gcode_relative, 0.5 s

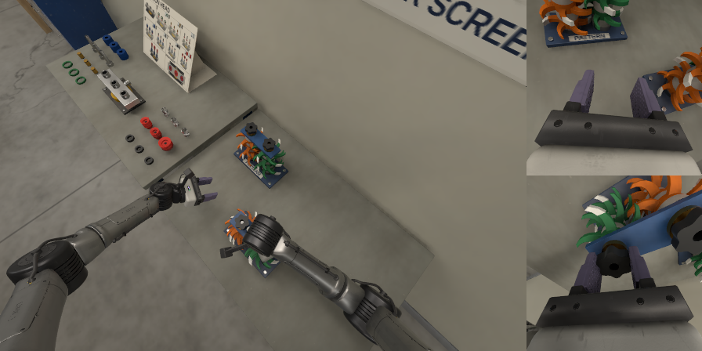R 303 0 225, 0 0 -100, 88 48 0, 42. L 520 199 124, 34 -82 -45, -92 -38 1, 55. Base. Head 0 66. Camera 219 0 918, 41 0 -91, 0 -100 0

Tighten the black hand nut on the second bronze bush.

T1 G91 G1 X0.0 Y0.0 Z0.0 A0.0 B0.0 C0.2 S57.9
